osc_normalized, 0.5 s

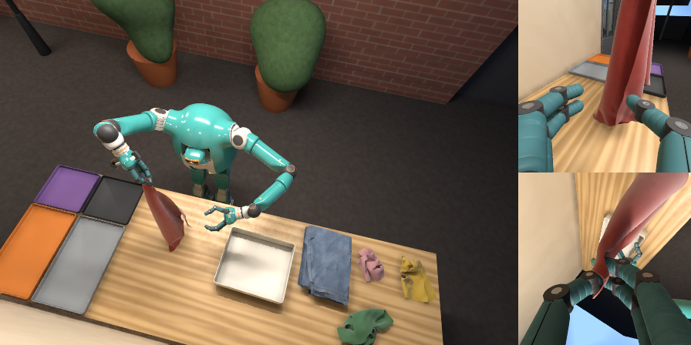R 494 -38 1431, 33 55 -77, -85 -17 -49, 0, tips 0 -3 144, 12 4 148, -12 -1 146. L 499 186 1121, 35 -91 -21, -93 -36 0, 52, tips 0 35 145, 12 -34 146, -12 -34 147. Base. Camera 925 463 2483, -48 -5 -87, -21 98 5

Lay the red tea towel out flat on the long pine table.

[0.006, -0.007, 0.058, -0.103, -0.178, 0.162, 1.00, 0.000, 0.000, 0.000, 0.000, 0.000, 0.000, 0.000, 0.000, 0.000, -0.035, -0.015, -0.052, 0.007, 0.007, 0.025, 0.17, 0.000, 0.000, 0.000, 0.000, 0.000, 0.000, 0.000, 0.000, 0.000, 0.000, 0.000, 0.000]
